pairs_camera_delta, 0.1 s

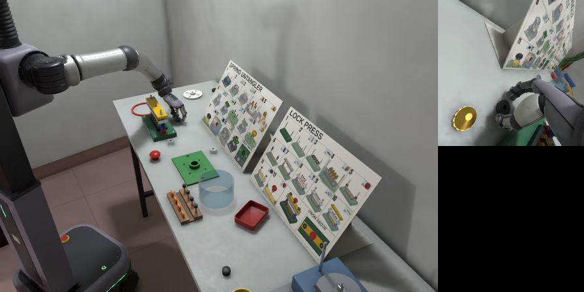R -184 -130 1724, 1 83 56, 81 32 -50, 39, tips 13 15 104, 20 66 105, 5 67 105, -8 34 55. Base. Camera 887, -2 -82 -57

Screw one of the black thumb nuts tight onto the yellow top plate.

position x=+0 y=+6 z=+4 rotation rx=+0.1 ry=+0.1 rz=+0.0 grip=+2 thumb thumb_x=+0 thumb_y=-3 thumb_z=+0 index index_x=+0 index_y=+0 index_z=+0 middle middle_x=+0 middle_y=+0 middle_z=+0 ring ring_x=+0 ring_y=+0 ring_z=+1 | base forward=+0 left=+0 turn_left=+0.0
